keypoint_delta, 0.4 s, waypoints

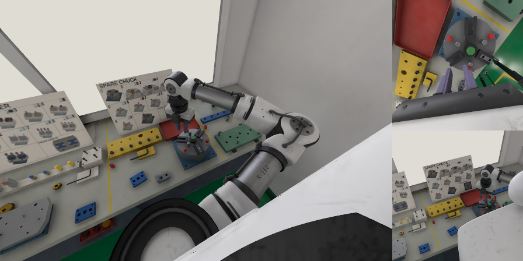R -64 446 403, 0 100 0, 91 0 -41, 26. Base. Head -26 49. Camera 1469, 0 75 66, 100 0 0

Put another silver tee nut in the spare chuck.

R500500501496500502504500497 B507475500
